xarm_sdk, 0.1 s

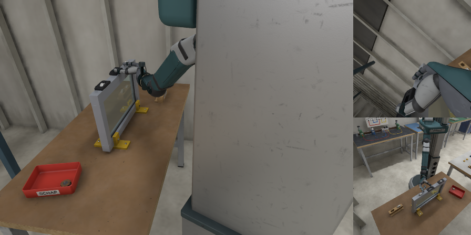R 280 696 1005, -29 95 7, 96 29 0, 51, tips 17 2 124, 15 93 125, 6 44 72. Base. Camera -419 -24 1343, 72 45 -53, 52 -86 -2
arm.set_servo_cartesian([280.2, 695.8, 1005.2, -1.3, -85.9, -71.8])
arm.set_gripper_position(454)
arm.move_thumb(17.4, 2.0, 124.0)
arm.move_index(14.6, 92.6, 124.6)
arm.move_middle(6.5, 43.9, 71.8)
base.move(0.0, 0.0, 0.0)

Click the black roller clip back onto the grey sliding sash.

arm.set_servo_cartesian([279.5, 695.0, 1004.1, -0.6, -86.1, -72.5])
arm.set_gripper_position(496)
arm.move_thumb(13.4, -6.0, 123.0)
arm.move_index(15.6, 85.6, 125.6)
arm.move_middle(6.5, 43.8, 74.1)
base.move(-0.2, 0.0, 0.0)
